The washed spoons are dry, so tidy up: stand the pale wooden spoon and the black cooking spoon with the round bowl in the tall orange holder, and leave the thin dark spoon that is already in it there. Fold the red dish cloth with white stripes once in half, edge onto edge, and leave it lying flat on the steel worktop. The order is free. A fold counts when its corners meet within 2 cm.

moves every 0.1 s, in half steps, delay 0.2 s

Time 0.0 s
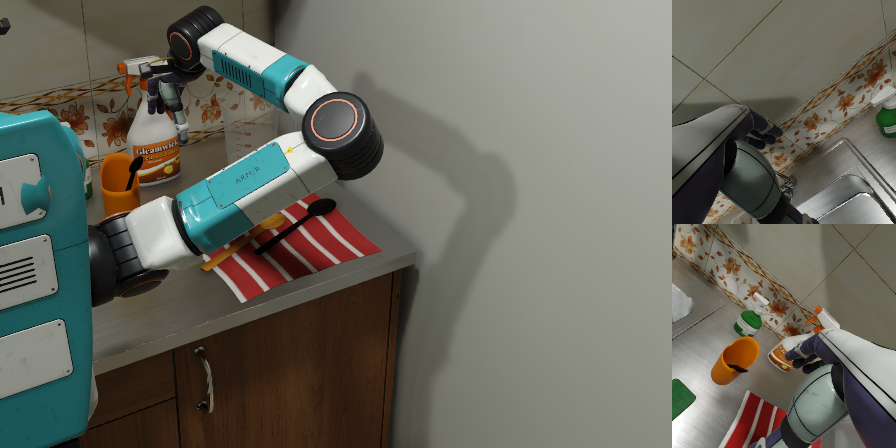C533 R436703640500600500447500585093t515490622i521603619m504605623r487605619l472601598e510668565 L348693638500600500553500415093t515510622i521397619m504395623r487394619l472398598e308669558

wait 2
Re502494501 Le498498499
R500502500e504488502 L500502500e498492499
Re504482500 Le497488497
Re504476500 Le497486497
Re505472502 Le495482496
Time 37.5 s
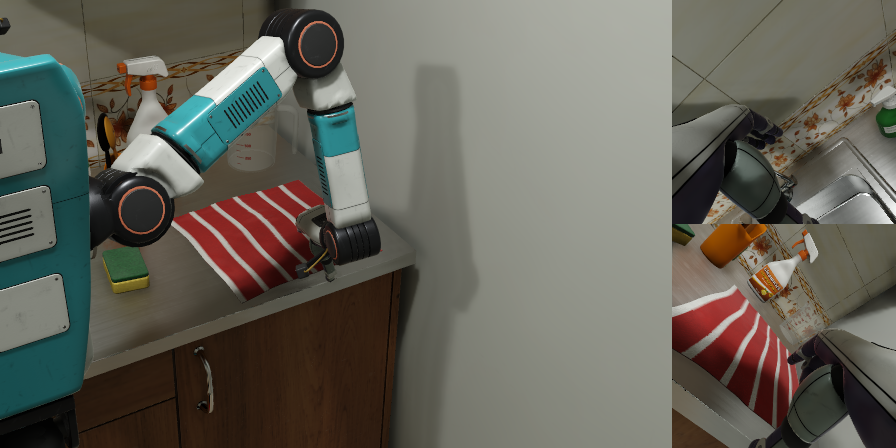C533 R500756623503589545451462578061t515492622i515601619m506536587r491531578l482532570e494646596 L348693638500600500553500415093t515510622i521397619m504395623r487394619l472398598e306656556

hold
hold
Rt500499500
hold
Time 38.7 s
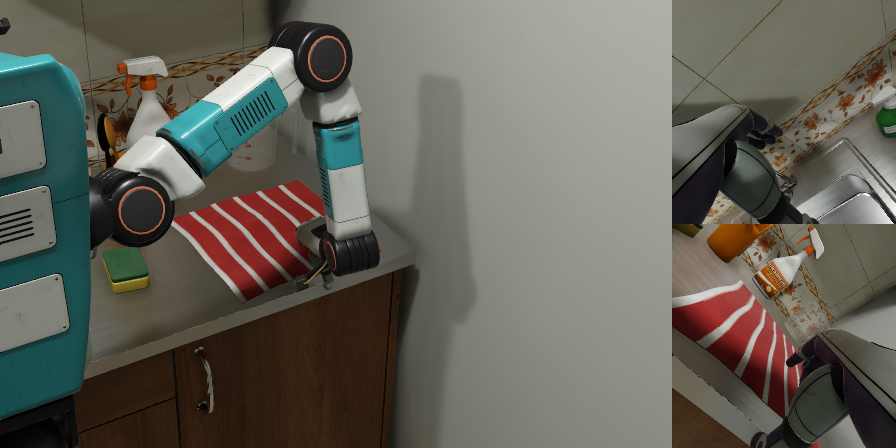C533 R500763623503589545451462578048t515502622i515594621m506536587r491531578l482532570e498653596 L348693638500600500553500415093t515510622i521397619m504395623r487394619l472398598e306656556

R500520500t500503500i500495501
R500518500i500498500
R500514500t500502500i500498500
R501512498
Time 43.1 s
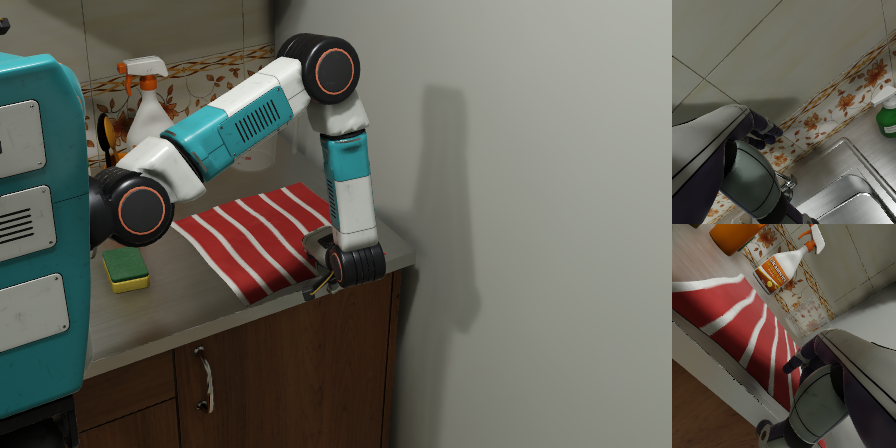C533 R501767621503589545451463579036t515509622i516586622m506536587r491531578l482532570e500656595 L348693638500600500553500415093t515510622i521397619m504395623r487394619l472398598e306656556

R503516499
R500512500
R500510500
R500510500
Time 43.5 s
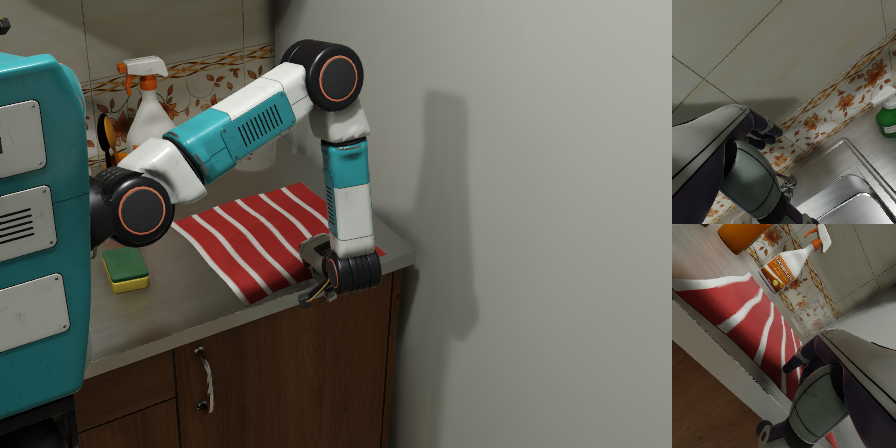C533 R501770621503590544451463579037t515509622i516586622m506536587r491531578l482532570e501659595 L348693638500600500553500415093t515510622i521397619m504395623r487394619l472398598e306656556

R501508498
R503504493
R508502488i500499501
R514502480
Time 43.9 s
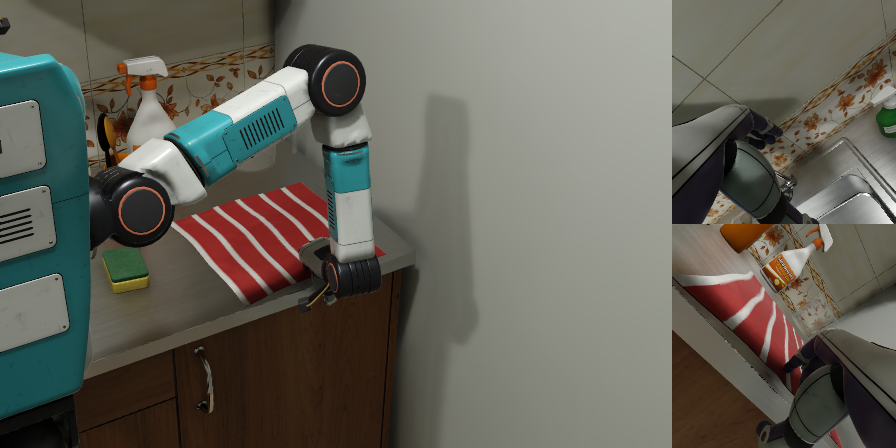C533 R502771621503589545451462578038t515509622i515588622m506536587r491531578l482532570e502660594 L348693638500600500553500415093t515510622i521397619m504395623r487394619l472398598e306656556

R517500472i500496501
R518500469
R521502468i500495500
R517502472
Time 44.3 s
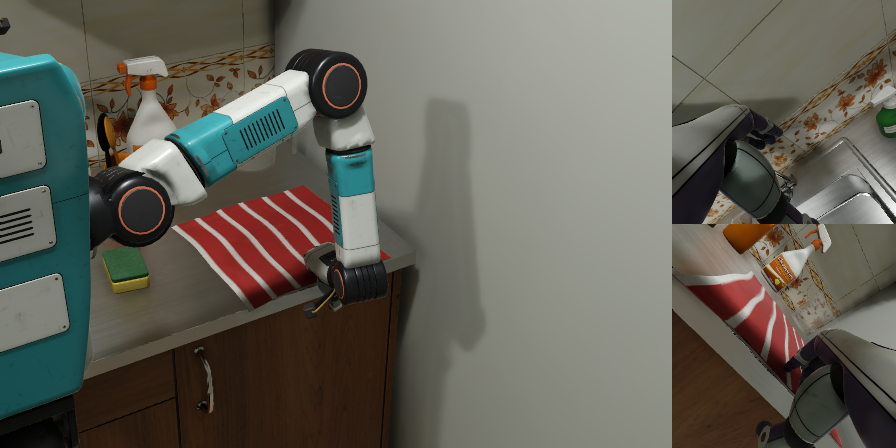C533 R505771615503589545451462579038t515509622i515588622m506536587r491531578l482532570e503662594 L348693638500600500553500415093t515510622i521397619m504395623r487394619l472398598e306656556

R512500479i500495501
R508502488i501495501
Ri501495501
hold
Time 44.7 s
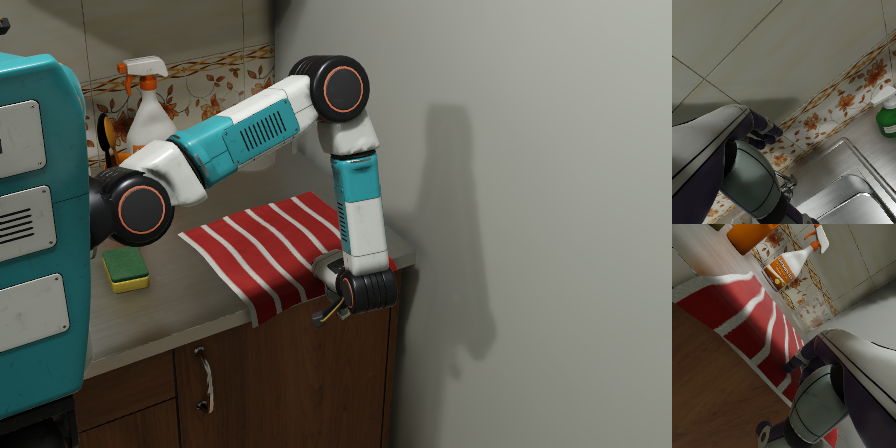C533 R507771611503589545451462578038t515509622i515588622m506536587r491531578l482532570e504663594 L348693638500600500553500415093t515510622i521397619m504395623r487394619l472398598e306656556

Ri501494500
R501502498i501493500
hold
hold
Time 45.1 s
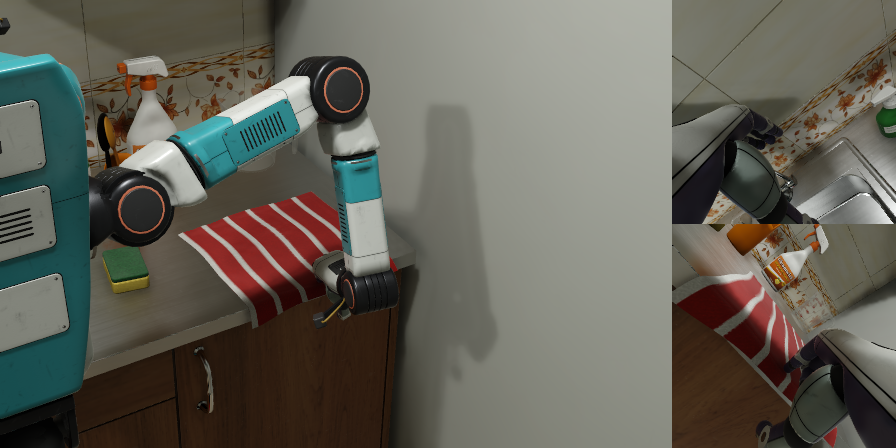C533 R507771611503589545451462578037t515509622i515587622m506536587r491531578l482532570e504663594 L348693638500600500553500415093t515510622i521397619m504395623r487394619l472398598e306656556

R501492498
R504484502500500500500t500501500i501492501
R522486514506500505500i500494501
R545494527512500508500i500502500
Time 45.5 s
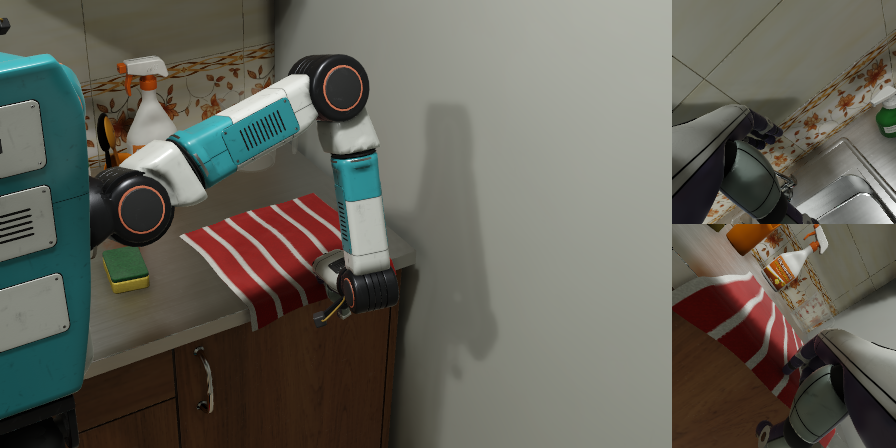C533 R508769612502589545451461578033t515509622i516580623m506536587r491531578l482532570e503662594 L348693638500600500553500415093t515510622i521397619m504395623r487394619l472398598e306656556

R565502540514500508500i499506500
R574504551516500509500
R573506557519500511500
R568508559519500511500
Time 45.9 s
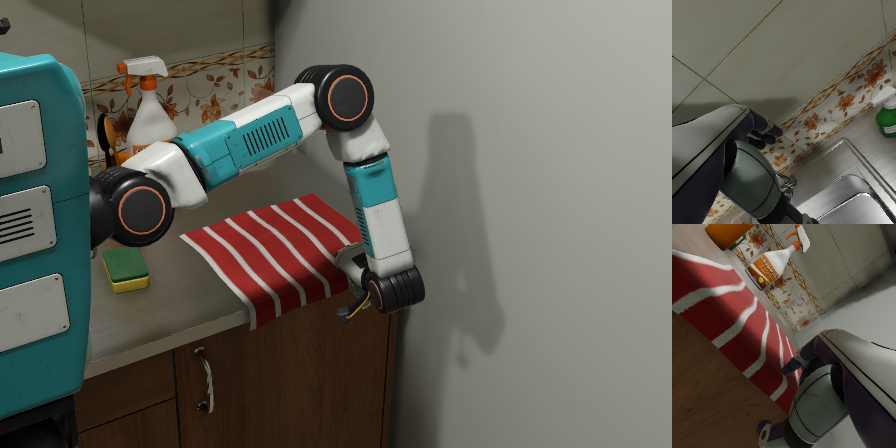C533 R520769620497585553454451574035t515510622i515585623m506536587r491531578l482532570e507669592 L348693639500600500553500415093t515510622i521397619m504395623r487394619l472398598e306656556

R549510557
R525506557505502502500
R504502550
R494502539
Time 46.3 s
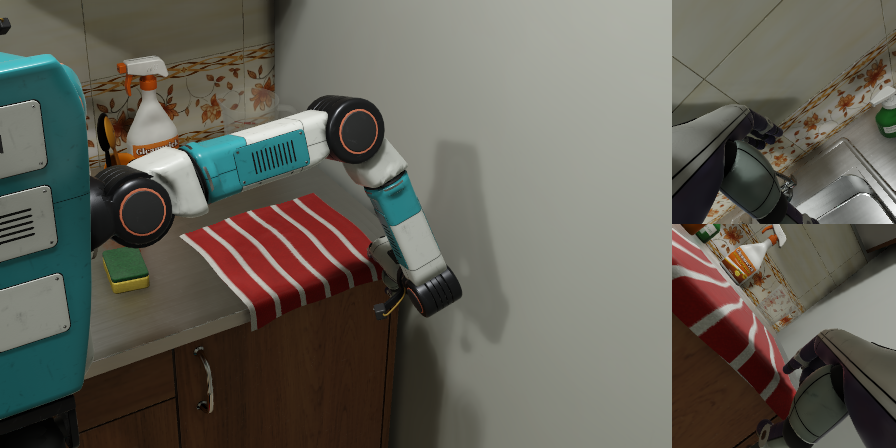C533 R531771633492579561456443569035t515510622i515585623m506536587r491531578l482532570e510678589 L348693639500600500553500415093t515510622i521397619m504395623r487394619l472398598e306656556

R490500528
R490498517
R494498508
hold
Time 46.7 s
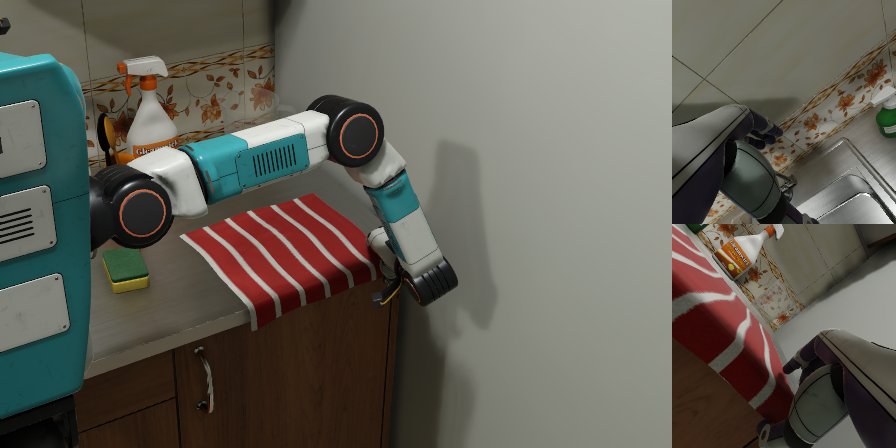C533 R529771640492579561457442569035t515510622i515585623m506536587r491531578l482532570e509678590 L348693639500600500553500415093t515510622i521397619m504395623r487394619l472398598e306656556

hold
R505504489510500507500t500501500i500499500
R510508478523500513500t500505500i500495501m500500499r500500499
R510512478526500516500t500501500i500499500m500501500
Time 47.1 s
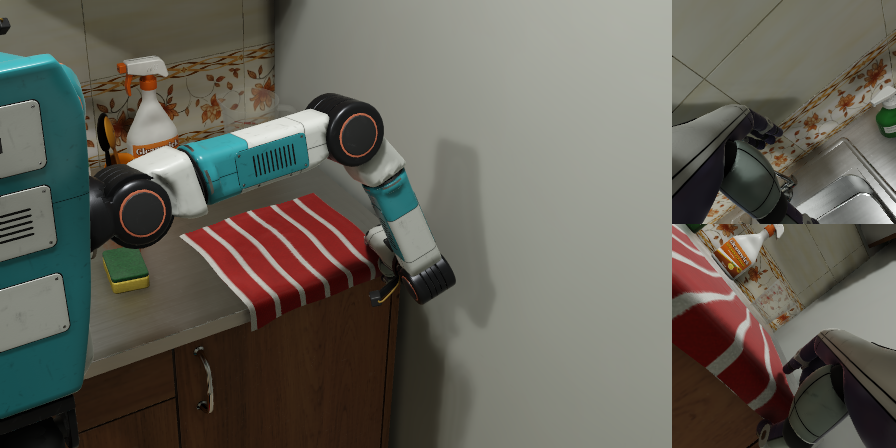C533 R529771640491577563458440568035t515510622i515585623m506536587r491531578l482532570e510680589 L348693639500600500553500415093t515510622i521397619m504395623r487394619l472398598e306656556

R505510489524500515500t500501500i500497500
R499506497521500512500t500506499i500492500m500499498r500500497l501500499
R499502502517500510500t500501500i500499500m500500501r500500499l500500501
R499498502510500507500i499500500m500500501
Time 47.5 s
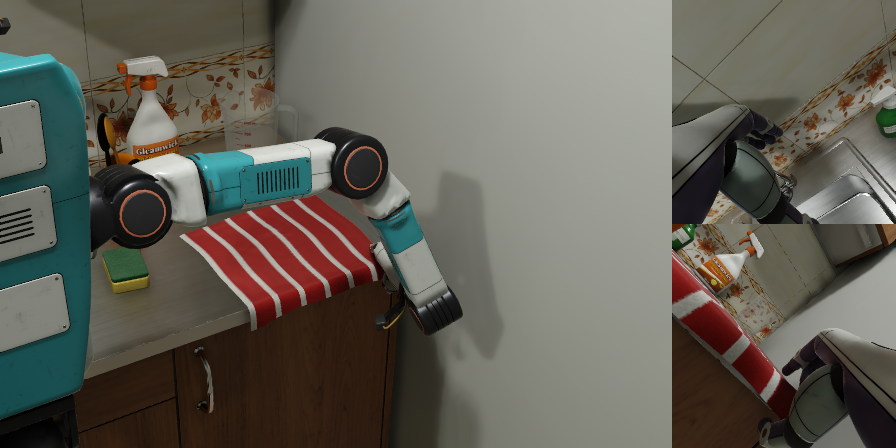C533 R530773637483563576465424556029t515513622i515580623m506536586r491531578l482532570e512692586 L348693638500600500553500415093t515510622i521397619m504395623r487394619l472398598e306656556

R497498501t500503500i500496500m500500499r500500499l500500501
Rt500499500i500501500m501500500r501500500l500500501
R499498502t500502500i501500500m501500500r501500500
Rt500508499i500494500m500499498r500499497l501500498
